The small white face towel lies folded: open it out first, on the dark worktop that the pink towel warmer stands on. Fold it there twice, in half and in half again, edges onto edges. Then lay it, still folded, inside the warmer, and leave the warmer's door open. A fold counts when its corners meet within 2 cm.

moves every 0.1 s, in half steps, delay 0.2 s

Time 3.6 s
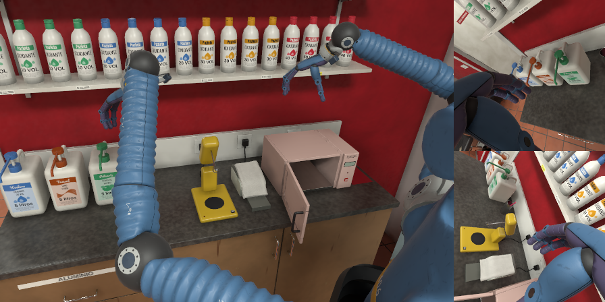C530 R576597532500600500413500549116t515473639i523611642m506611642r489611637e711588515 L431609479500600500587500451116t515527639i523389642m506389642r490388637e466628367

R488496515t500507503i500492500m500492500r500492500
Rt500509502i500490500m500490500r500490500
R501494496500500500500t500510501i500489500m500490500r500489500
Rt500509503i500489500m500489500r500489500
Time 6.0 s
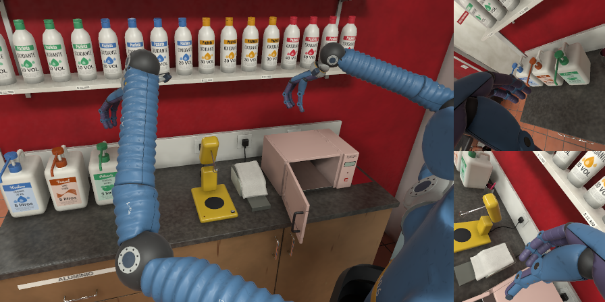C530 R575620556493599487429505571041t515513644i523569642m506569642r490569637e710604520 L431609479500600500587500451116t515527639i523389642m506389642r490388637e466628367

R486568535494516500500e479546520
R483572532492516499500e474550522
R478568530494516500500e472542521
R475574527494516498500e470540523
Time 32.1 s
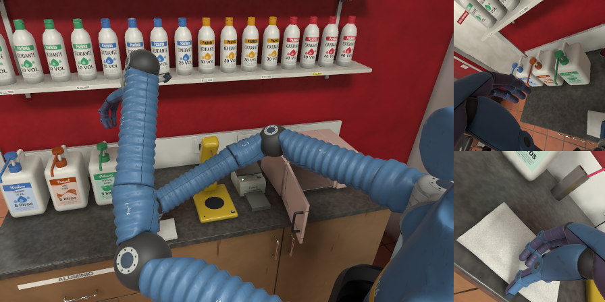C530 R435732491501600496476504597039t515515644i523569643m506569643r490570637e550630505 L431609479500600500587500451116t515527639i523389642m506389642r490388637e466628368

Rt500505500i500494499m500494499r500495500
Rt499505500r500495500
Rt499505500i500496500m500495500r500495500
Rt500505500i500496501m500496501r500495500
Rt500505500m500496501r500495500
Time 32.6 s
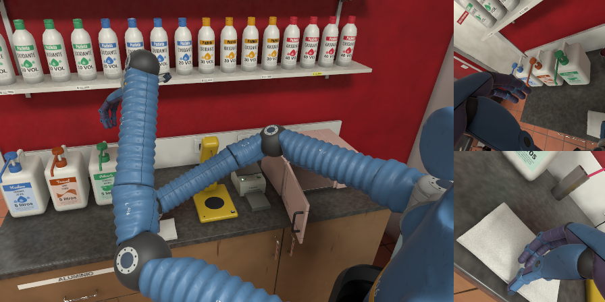C530 R435732491501600496476504597028t515521644i523563642m506563642r490564637e550630505 L431609479500600500587500451116t515527639i523389642m506389642r490388637e466628368

Rt500505500i500495500m500495500r500495500
Rt500505500i500494500m500494500r500495500
Rt500505500i500494500m500494500r500495500
Rt500504500i500495500m500494500r500495500
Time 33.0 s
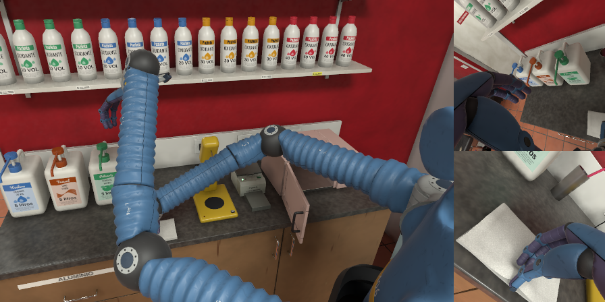C530 R435732491501600496476504597016t515526644i523558642m506557642r490557638e550630505 L431609479500600500587500451116t515527639i523389642m506389642r490388637e466628368

Rt500504499i500494499m500494499r500495500
Ri500494499m500494499r500495500
Rt500504499i500494499m500494499r500495500
Rt500499500i500494500m500494499r500495500
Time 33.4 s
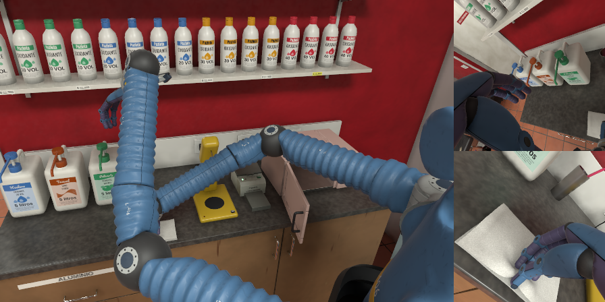C530 R435732491501600496476504597007t515529644i523552642m506552643r490551638e550630505 L431609479500600500587500451116t515527639i523389642m506389642r490388637e466628368

Rt500499500i499494500m500498499r500495500
Ri499494499r500495500
Ri499493499r500495500
Rt500505500i499497498m499496498
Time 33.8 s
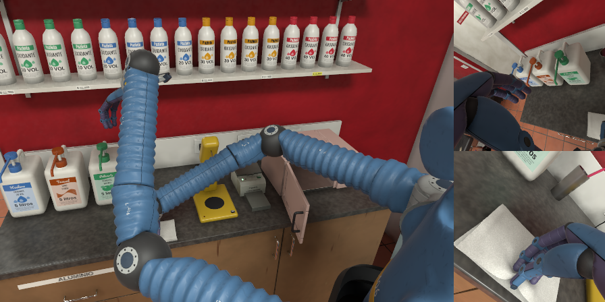C530 R435732491501600496476504597007t515527644i524547643m506551643r490545638e550630505 L431609479500600500587500451116t515527639i523389642m506389642r490388637e466628368

Rt500509500i498495497m499495498
Rt500513500i498495497m500494498
hold
R501498498m500495498
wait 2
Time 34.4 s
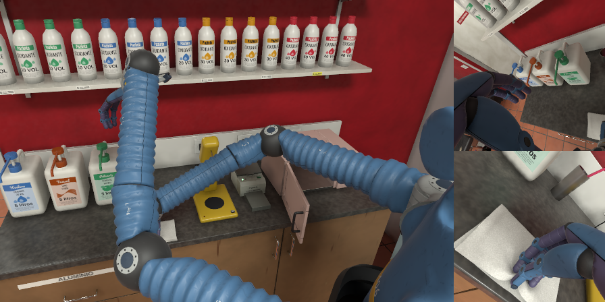C530 R435732491501600496476504597004t514529644i523545642m506550643r490541638e550630505 L431609479500600500587500451116t515527639i523389642m506389642r490388637e466628368

R501498498
R500498500
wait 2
R500498500
hold
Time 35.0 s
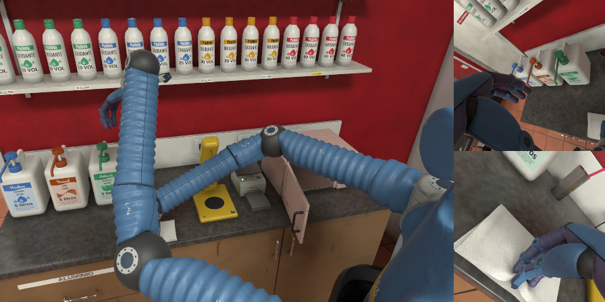C530 R435732491501600496476504597004t514529644i523545642m506550643r490541638e550630505 L431609479500600500587500451116t515527639i523389642m506389642r490388637e466628368

R500496500
R502496501
hold
R500498500
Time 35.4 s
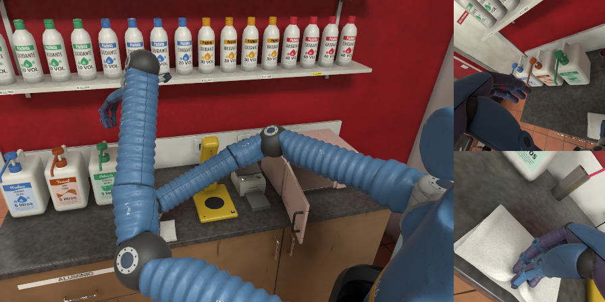C530 R435732492501600496476504597004t514529644i523545642m506550643r490541638e551630505 L431609479500600500587500451116t515527639i523389642m506389642r490388637e466628368

hold
R500496500
hold
R502496501
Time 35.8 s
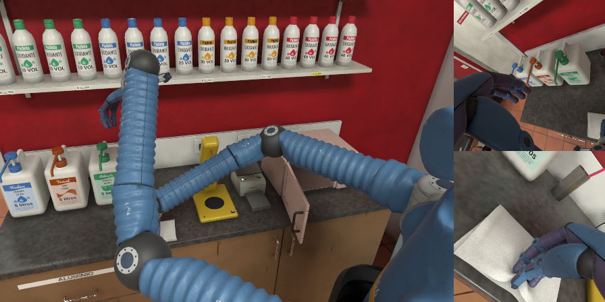C530 R435732492501600496476504597004t514529644i523545642m506550643r490541638e551630505 L431609479500600500587500451116t515527639i523389642m506389642r490388637e466628368

hold
hold
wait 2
R499490502
R497480507
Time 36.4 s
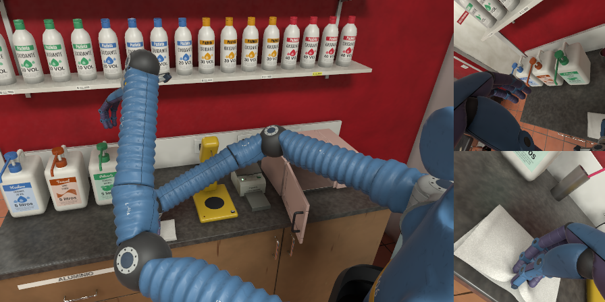C530 R435732493501600496476504597004t514529644i523545642m506550643r490541638e551630506 L431609479500600500587500451116t515527639i523389642m506389642r490388637e466628368

R496462516e498488499
R496450522e500480500
R495444528e501480503
R491438533502500501500
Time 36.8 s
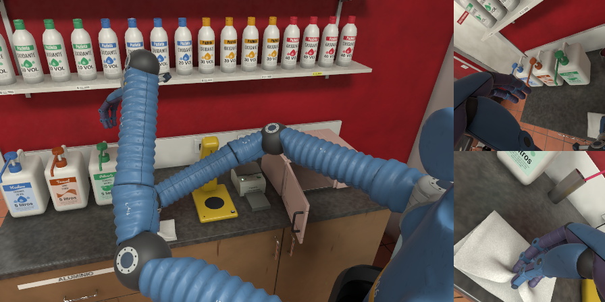C530 R434727496501600496475504597003t514529645i523545642m506550643r490541638e552627507 L431610479500600500587500451116t515527639i523389642m506389642r490388637e466629368

R491450539508500501500
R487448551514500503500
R484458563522500504500
R486480568528500506500e484494485
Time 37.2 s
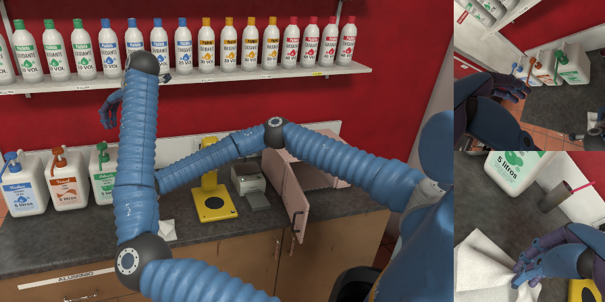C530 R432717504500600500476500597003t514529645i523545642m506550643r490541638e553623508 L431609479500600500587500451116t515527639i523389642m506389642r490388637e466629368

R486500563533500509500
R486510557537500510500
R487524549538500508500
R489532545536500507500
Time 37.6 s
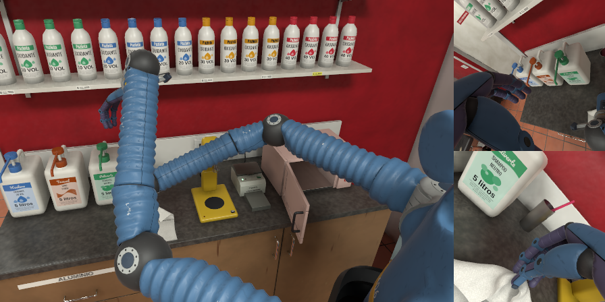C530 R428715520494597523476476594003t513529644i523545642m506550643r490541638e551621506 L431609479500600500587500451116t515527639i523389642m506389642r490388637e466629368

R492538538529500507500
R493540534521500506500e476546473
R493540529515500506500
R496538522513500505500e483556478
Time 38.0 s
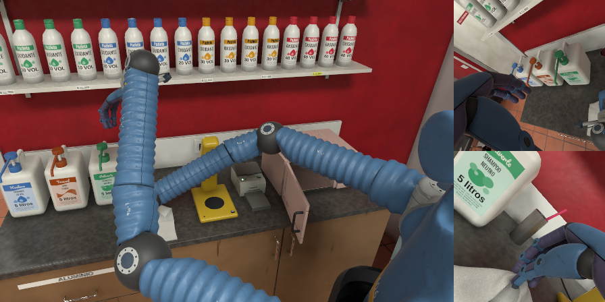C530 R426723531490590542478457587003t513529644i523544642m506550643r490541638e547627502 L431609479500600500587500451116t515527639i523389642m506389642r490388637e466628368

R499532514510500502500e491556484
R499520508506500500500e494548487
R499504504504500501500e495530490
R502498501e495520492
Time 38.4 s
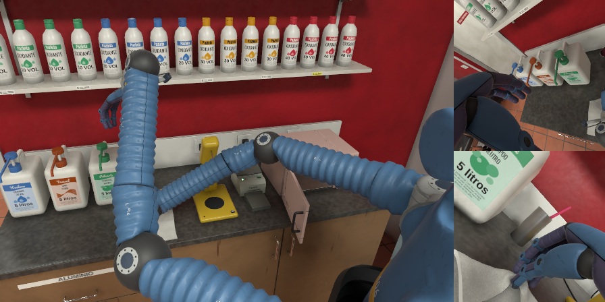C530 R424730535489587548478451584003t513530644i523544642m506550643r490541638e545635500 L431609479500600500587500451116t515527639i523389642m506389642r490388637e466628368

hold
hold
hold
hold
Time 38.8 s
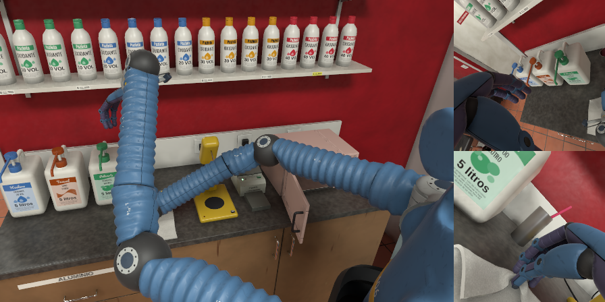C530 R424730535488587549479450584003t513530644i523544642m506550643r490541638e546636500 L431609479500600500587500451116t515527639i523389642m506389642r490388637e466628368

Ri499496498r500501500
Rt502503500i500503499m500501498r499508501
Rt502491500i501517500m500513499r499521502
Rt502482500i500521501m500514499r500526501
Rt500481500i500522501m500517500r501518499
Rt500488499i500514500m500512500r501510498
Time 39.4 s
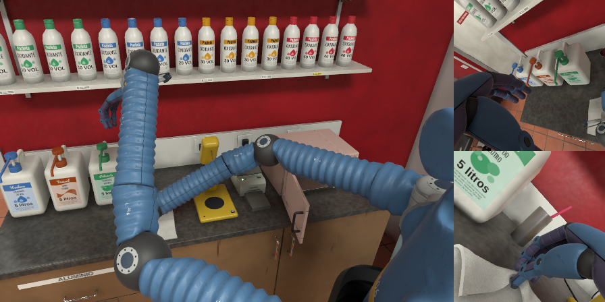C530 R424730535488587549479450584022t515522645i523558642m506560642r489560639e546636500 L431609479500600500587500451116t515527639i523389642m506389642r490388637e466628368

Ri500507500m500507500r500506499
Rt500497499
R501496498
hold
